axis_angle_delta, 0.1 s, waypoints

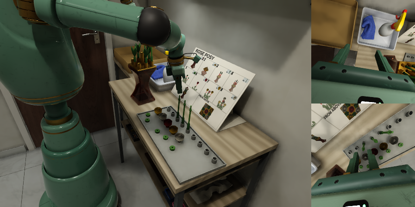R 487 -304 983, 14 -8 -99, -46 -89 1, 24. L 566 261 1162, 38 -4 -93, -12 -99 0, 70. Base. Camera -7 -906 1393, 45 72 -53, 85 -52 1

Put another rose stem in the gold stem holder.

right position: 0.4 -0.3 -3.1
left position: 0.0 0.0 0.0; rotation: 0.77 0.25 -0.58 0.1
base: -0.1 0.0 0.0
